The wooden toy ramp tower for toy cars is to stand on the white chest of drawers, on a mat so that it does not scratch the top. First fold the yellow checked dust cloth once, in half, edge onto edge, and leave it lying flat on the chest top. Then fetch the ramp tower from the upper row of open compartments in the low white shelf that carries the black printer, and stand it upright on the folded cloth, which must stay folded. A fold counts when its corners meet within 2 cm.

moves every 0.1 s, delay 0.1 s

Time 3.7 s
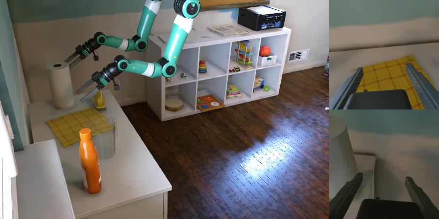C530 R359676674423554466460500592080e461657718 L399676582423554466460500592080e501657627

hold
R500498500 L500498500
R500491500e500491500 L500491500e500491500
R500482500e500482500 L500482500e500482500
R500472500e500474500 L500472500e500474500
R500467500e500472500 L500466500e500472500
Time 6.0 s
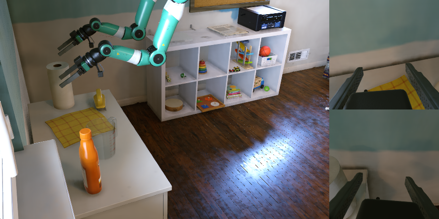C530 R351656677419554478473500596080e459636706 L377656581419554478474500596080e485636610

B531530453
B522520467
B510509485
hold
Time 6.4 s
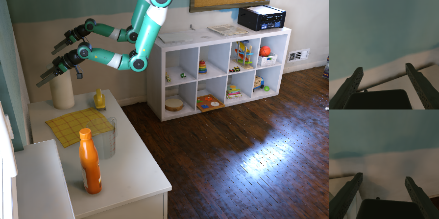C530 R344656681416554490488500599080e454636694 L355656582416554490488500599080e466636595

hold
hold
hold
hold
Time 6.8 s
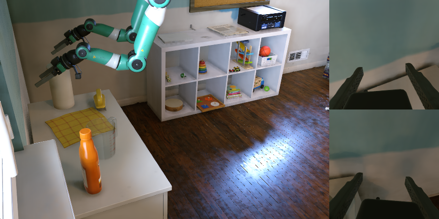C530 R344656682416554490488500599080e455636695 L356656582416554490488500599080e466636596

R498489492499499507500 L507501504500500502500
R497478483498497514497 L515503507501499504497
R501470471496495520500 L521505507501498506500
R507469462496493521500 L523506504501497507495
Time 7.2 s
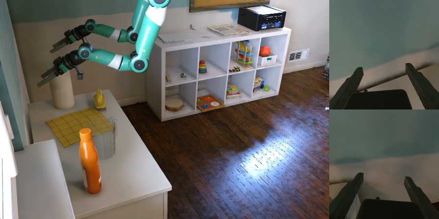C530 R343650677411544487486500599077e457637694 L359657584415551489487499599077e471638597

R517473451495490520500 L522507499501496506500
R526479445495488518497 L520508494502495506500
R534486441495486514507 L517510489502494505500
R540493441496485511500 L515511486502493504497
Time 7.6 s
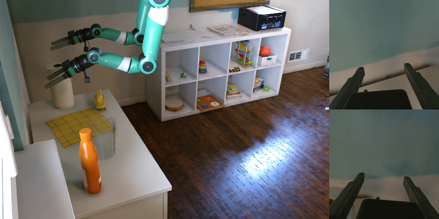C530 R349643663406526476476501597074e463639694 L365659583412546486483497599075e478639597

R544499442497484507500 L512513484501493502500
R547505444498484505497 L510514483501493502500
R549510446498484502507 L508516481502493501500
R551515448499484500505 L507517481502493500497
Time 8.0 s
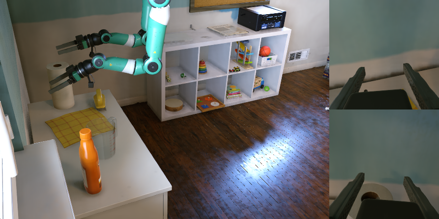C530 R363643645410517460460502592071e473640695 L369663578412544480476495597072e484640598

R552519451500484497500 L506518481502493498507
R553522453502484496500 L505520481502493497500
R554526456503484494500 L504521481502494497500
R555530458504484493497 L504523482502494496497
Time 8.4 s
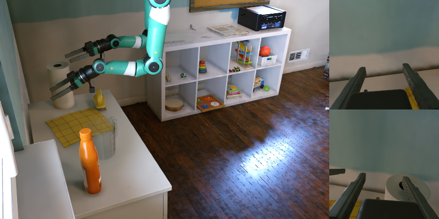C530 R380649629418519446445503584069e479640698 L371669572415546475468493595069e484640598

R555535462506484492500 L503524484502494495500
R554539464507484491500 L503525485503493494496
R553544468509485489500 L502527487503493492500
R552547471511486488497 L502528489503494491500
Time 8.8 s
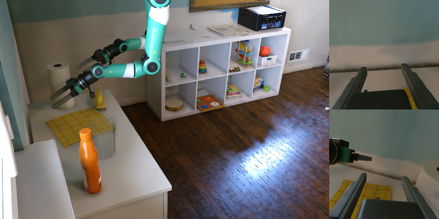C530 R397660617430529435432503574066e483640701 L372677567419551471461492592065e482640597

R550552474514487487500 L501528493503494490500
R547554478516488487500 L502529496503494488497
R542555481518490486500 L502528501503495487507
R536555485519492486497 L502527506503496486500
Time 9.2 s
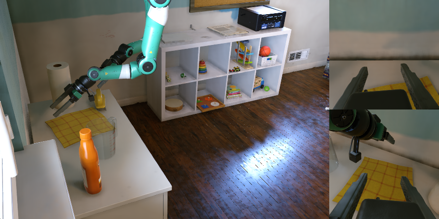C530 R414678608446550432423502563063e481640701 L373687564429562467454494588062e476639596

R528553488520494486500 L503524511503496485500
R521547492520496488500 L503521514503497485500
R513532495515497491500 L503514512502498488500
L502507507501499493503
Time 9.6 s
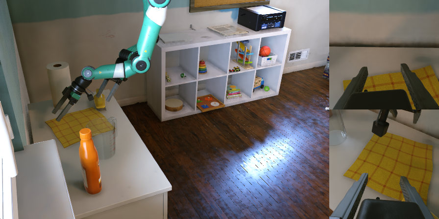C530 R422693605457570442420500559060e477640694 L373695568441573467450499587062e469637596

R503507500
L500501501500500499495
hold
hold
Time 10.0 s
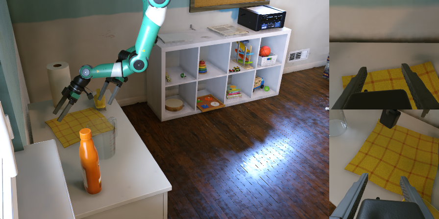C530 R423695605459572444419500559060e476640692 L374695569443575467450500586065e468637596

L500500500500500500505
hold
hold
R494514496505501496500 L497514500502500497500
R489529493510501492500 L493529500503501495500
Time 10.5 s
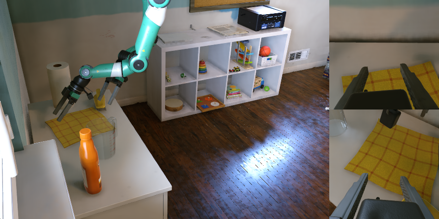C530 R423695605460572444419500559060e476640692 L374695569443575467450500586060e468637596

R484540489514501489500 L489540499504501493500
R484542490515501488500 L489543499505502492500
R487537493514501489500 L492537500504502493500
R491529496512501491500 L495529500504501494500
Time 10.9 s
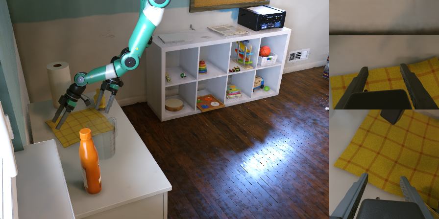C530 R418708602468584456420500560060e469638681 L370708569448580471451500587060e459633595

R496523498510501493500 L498522500503501495500
R499518499509501494500 L500517500503501496500
L501511500
R500505500 L501506500501500498500
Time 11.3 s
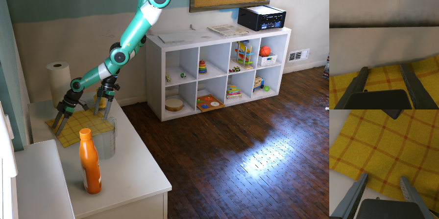C530 R416715601474590466421500561060e461632669 L369715569452584474452500588060e448627592

hold
hold
hold
hold
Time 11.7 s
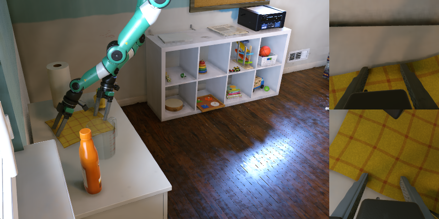C530 R416716601475591468421500561060e460631667 L369715568453584474452500588060e445624592

L501502501
L501503501
hold
hold
hold
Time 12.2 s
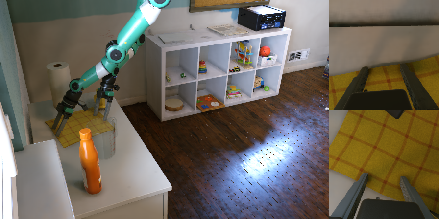C530 R416716601475591468421500561060e460631667 L369716568453584474452500588060e444624592

hold
R501502501500500500490 L503503501500500500490
R501503501500500500490 L503503501500500500490
R501503501500500500490 L503503501500500500490
L503503500501500499490
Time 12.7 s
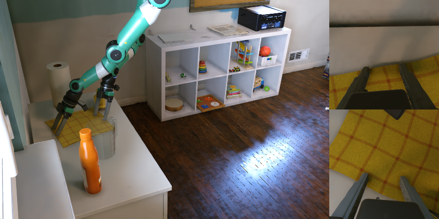C530 R416716600475591467421500561050e460631667 L369715569453584474452500588051e444624592

R501503501500500499490 L503503500501500499490
hold
hold
R502503502501500500497 L504503501500500499497
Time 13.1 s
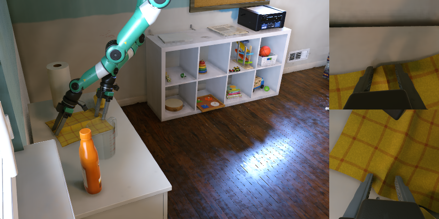C530 R416716600475591467421500561041e460631666 L369716569453584475452500588041e444624592

hold
hold
hold
R502503503500500499490 L503503500500500500490
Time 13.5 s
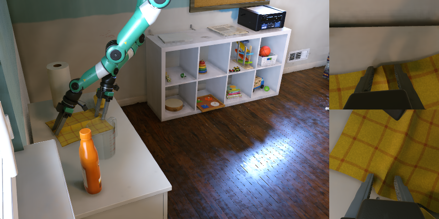C530 R416716600475591468421500561038e460631666 L369715569453584474452500588038e444624592

R502503503500500499490 L503503500500500500490
hold
hold
hold
R502503503501500500490 L503503500500500499490
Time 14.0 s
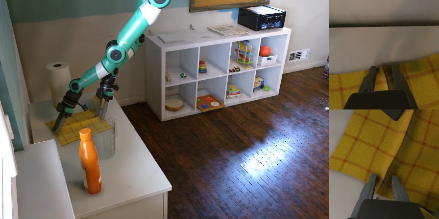C530 R416716600475591467420500561028e460631666 L369716569453584474452500588029e444624592

R502503503501500500490 L503503500500500499490
hold
hold
R503503502501500499491 L504503500500499500490
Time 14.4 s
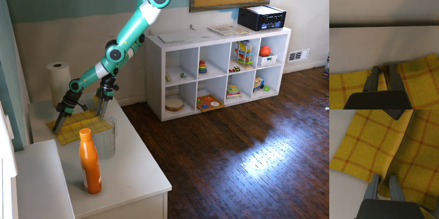C530 R416716600475591467420500561019e460631666 L369716569453584474452500588019e444623592

hold
hold
L504503501500500499500
R502503502500500500495 L504503501501500499495
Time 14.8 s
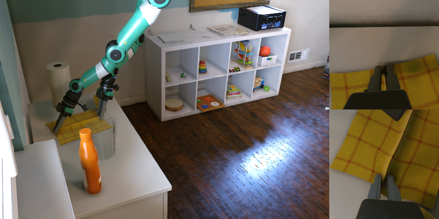C530 R416716600475591468420500561010e460631666 L369715568453584474452500588010e444624592

R502503502500500500495 L504503501501500499495
hold
L503503500500500499500
hold
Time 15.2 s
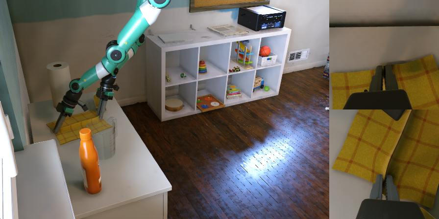C530 R416716600475591467420500561005e460631666 L369715569453584475452499588005e444624592

R502503502500500499490
hold
hold
hold
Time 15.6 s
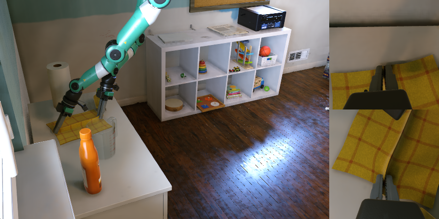C530 R416716600475591467420500561005e460631666 L369716569453584475452500588005e444623592

R502502502 L504502500
R502501502 L504501500
hold
hold
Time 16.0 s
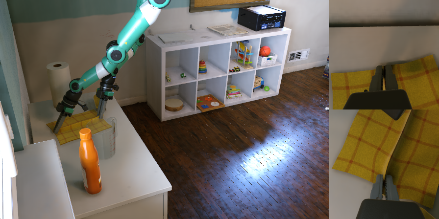C530 R416715600475591467420500561005e460631666 L369715569453584475452500588005e444624592

R502501502
hold
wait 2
R499491504496500504500 L499490503499500502500
R496479507492500507500 L496478505497500504500
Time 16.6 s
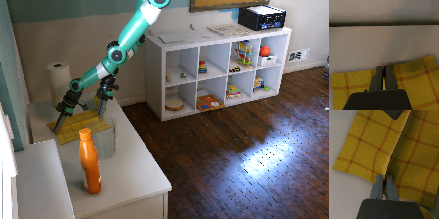C530 R416715600475591467420500561005e460631667 L369715568453585475452500588005e445625592

R493469511488500510500 L493468509496501506500
R489463513486500511500 L488463512496501508500
R484462518486499511500 L483462517496502508500
R479461523487499510500 L478462521496502508500
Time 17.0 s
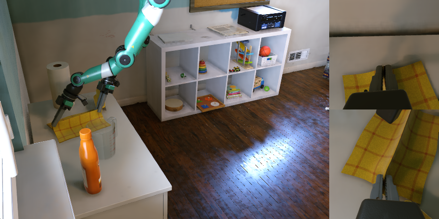C530 R413704604466582454420500560005e467637681 L366704572447580472453500588005e455631595

R475461526487499510500 L473461525496502507500
R473461528487499510500 L471461526497502507500
R473462529489499509500 L470462527497503506500
R472463530490499508500 L469463528497503506500
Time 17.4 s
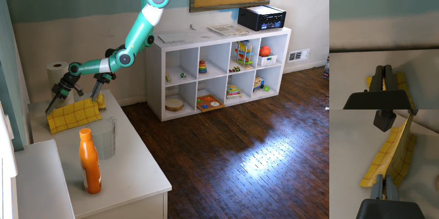C530 R404692613459571443419501559005e472640691 L358692580441575470455500589005e453630599

R472464531492499507500 L468464528498503505500
R472466530493498506500 L469465528498503504500
R480474523 L476474520
L485485512499501502500
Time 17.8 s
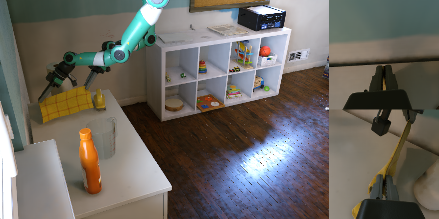C530 R396682621456564438419500558005e474640694 L349683588437572471458500591005e449627602

R497494506499500501500
hold
hold
hold
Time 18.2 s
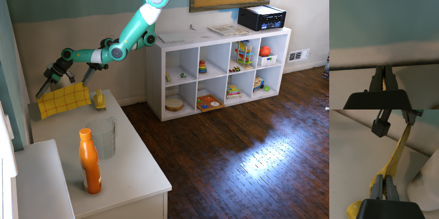C530 R394680623455563437419500558005e474640694 L347680590437572471458500591005e446626603

hold
hold
hold
hold
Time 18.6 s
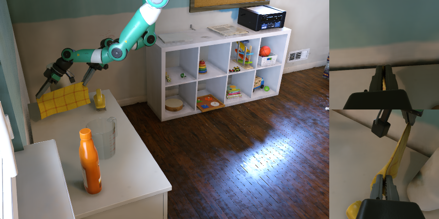C530 R394680623455563437419500558005e474640694 L347680590437572471458500591005e446626603

hold
hold
hold
hold
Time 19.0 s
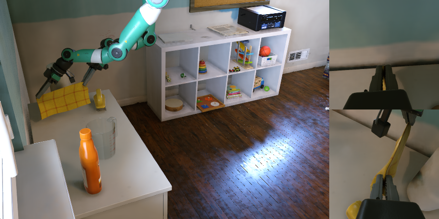C530 R394680623455563437419500558005e474640694 L347680590437572471458500591005e446626603

hold
hold
hold
hold
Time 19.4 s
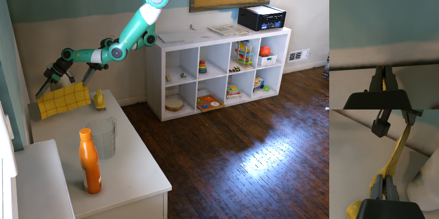C530 R394680623455563437419500558005e474640694 L347680590437572471458500591005e446626603

hold
hold
hold
hold
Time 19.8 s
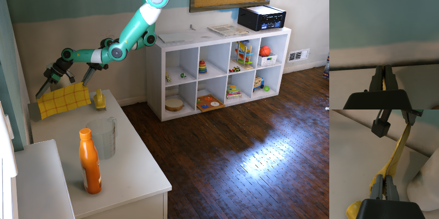C530 R394680623455563437419500558005e474640694 L347680590437572471458500591005e446626603

hold
hold
hold
R512511485502500499500 L509510482500500500500
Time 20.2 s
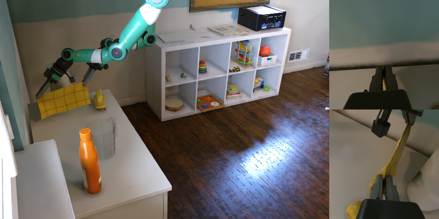C530 R394680623455563437419500558005e474640694 L347680590437572471458500591005e446626603

R524522469504500497500 L521521466500500499500
R534530455505499496500 L531529453501500498500
R537532451506499495500 L534532449501500497500
R536534451508499494500 L533533450501500497500
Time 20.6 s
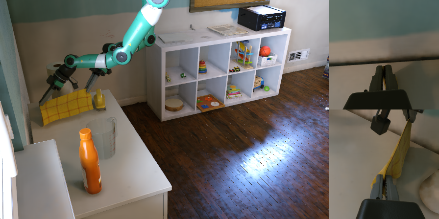C530 R402688612457567440419500558005e472640691 L355688579438574472458500591005e453630598

R535536453510499493500 L532535452502500496500
R533537456511499492500 L530536455502500495500
R531537459512500491500 L528537458502500494500
R527536463513500491500 L525536462502500494500
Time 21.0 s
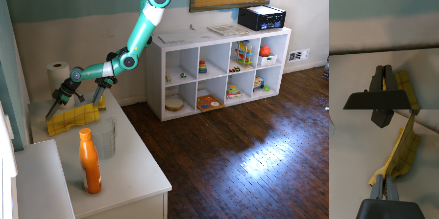C530 R411698598462575446419500558005e469638683 L364698566442577474458500591005e457632593

R524534467513500491500 L522534467503500494500
R520529475512499492500 L517529474503500495500
R516524481510500492500 L513524480502500495500
R513521486509500493500 L510521485502500496500
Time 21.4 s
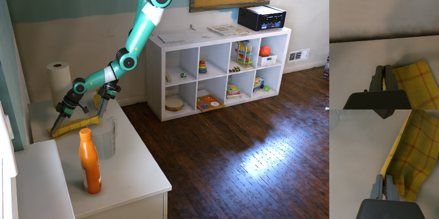C530 R418709588469585457418500558005e463631666 L371709556447581476459500591005e456631588

R509514491 L506514489501500497500
R506508496504499497500 L504508494
hold
hold
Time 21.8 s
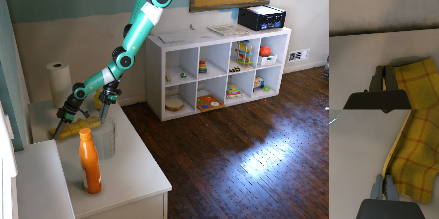C530 R421713585473589462418500558005e458622653 L373713553449583477459499591005e453629585

R502502501501500499500
hold
hold
hold
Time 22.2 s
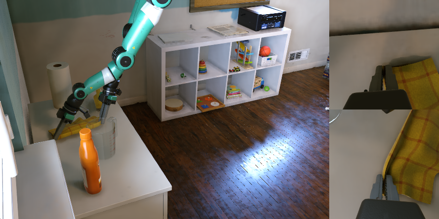C530 R421713585473589463418500558005e458621652 L373713552450583477458500591005e453628584

hold
R501500501
Re503511507 L500500500e504507502
Re506521513 Le508514503
R502501501e508529516 Le511522504
Re508532516 Le512525505
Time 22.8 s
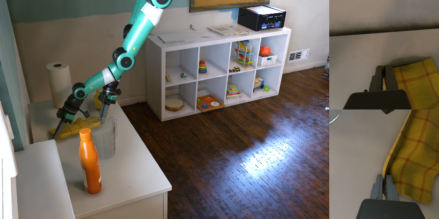C530 R421713585473589463418500558005e458624653 L373713552450583477459500591005e454630585

Re507531514 Le511526504
R502501501e505526511 Le509523503
R502502501e503519507
Re502511504
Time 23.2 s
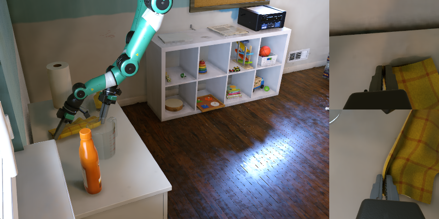C530 R421713585473589463418500558005e461633658 L373713552450583477458499591005e457638586

hold
R501501501
hold
hold
R506493496497500501500 L505493494498500501500
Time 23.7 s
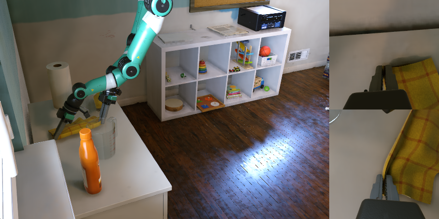C530 R421713585473589463418500558005e461636659 L373713552450583477458500591005e458641586

R511487491495500503500 L509487488498500503500
R516489484 L514489482
R518495480498500501500 L515495478499500501500
R515503480501500499500 L513502479
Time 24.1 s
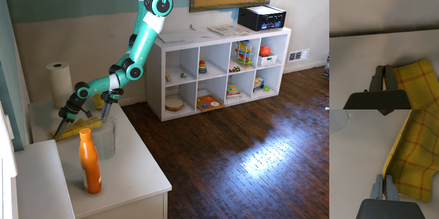C530 R424710581471587459419500558005e464637659 L377710548448582476458500591005e463643586

R513507483503500497500 L511506483500500499500
R511510486504500496500 L509509486500500498500
R510510489504500496500 L507509488
R507507493 L505507491
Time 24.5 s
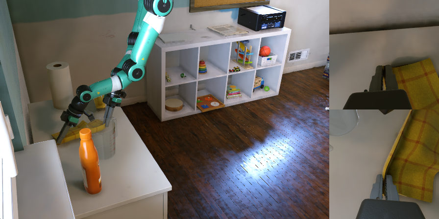C530 R428713576473589462419501558005e462630650 L381713543449583477459500591005e463642584

L503504495500500499500
hold
hold
hold
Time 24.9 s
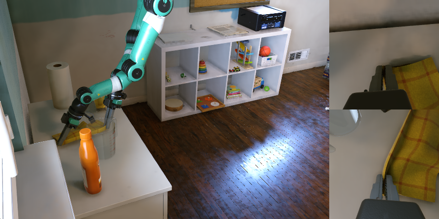C530 R428713575474589463419501558005e462627647 L381713542450584477459500591005e463642583

hold
R503499501e500496498 L500498500
R503492501e500489498 L500492500e500491500
R502484501e500481498 L500483500e500483500
R502478501e500475499 L500477500e500477500
R501477501501499500500e500475499 L499476500e500476500
